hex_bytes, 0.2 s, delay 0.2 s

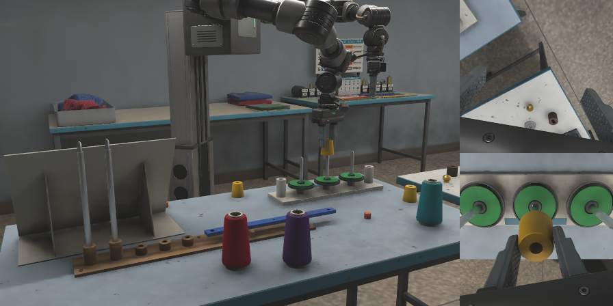R 328 305 1468, 0 100 0, -81 0 -59, 37. L 570 157 1763, 0 100 0, 35 0 94, 110. Camera 485, 0 22 98, 100 2 0

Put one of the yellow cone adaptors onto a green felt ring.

7FA805846800800800B80800800800800800800000
